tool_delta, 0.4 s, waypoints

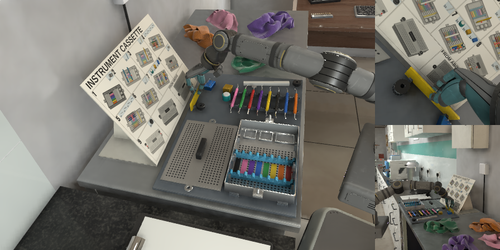R -33 607 845, 0 100 0, -96 0 29, 0, tips 13 32 104, 18 44 105, 3 44 105. Base. Camera 642, -7 67 74, 99 11 0

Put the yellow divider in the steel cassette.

R501500496500500500501t502517493i499489495m501492497 B500500500
